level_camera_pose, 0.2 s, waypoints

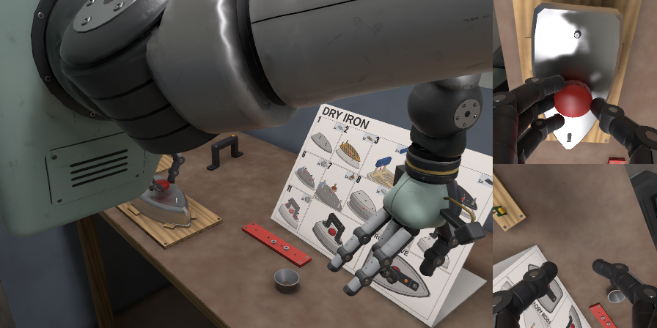R 221 373 448, 0 100 0, -97 0 -26, 36, tips 0 -28 145, 23 102 130, 0 26 146, -23 102 129. L -207 462 885, 0 100 -1, 76 1 65, 36, tips 0 25 145, 23 -19 146, 0 -28 147, -23 -17 145. Base. Camera 550, 0 43 90, 100 1 0
R555593362500600500403500474036t500500500i500500500m500500500r500500500 L448616471500600499576501565036t500500500i500500500m500500500r500500500 B500500500

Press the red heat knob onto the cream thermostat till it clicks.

R555593362500600500404500473036t500499500i500501500r500501499 L448617471500600499576501565021t500489497i500502500m500515496r500499500
